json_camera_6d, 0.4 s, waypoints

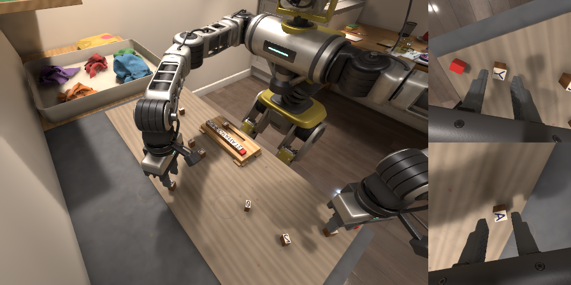R -117 92 519, -2 69 73, -30 69 -66, 32. L 285 189 439, -2 68 73, -99 8 -10, 32. Base. Camera 513, 2 -68 -73
{"right": {"position": [-0.117, 0.092, 0.519], "rotation": [0.953, 0.231, -0.194, -0.301, 0.689, -0.659], "gripper": 0.032}, "left": {"position": [0.285, 0.189, 0.439], "rotation": [0.129, 0.729, -0.672, -0.991, 0.084, -0.100], "gripper": 0.032}, "base": [0.000, 0.000, 0.000]}

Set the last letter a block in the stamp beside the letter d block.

{"right": {"position": [-0.117, 0.115, 0.542], "rotation": [0.953, 0.235, -0.189, -0.301, 0.693, -0.655], "gripper": 0.033}, "left": {"position": [0.285, 0.189, 0.439], "rotation": [0.130, 0.729, -0.672, -0.991, 0.084, -0.100], "gripper": 0.032}, "base": [0.000, 0.000, 0.000]}
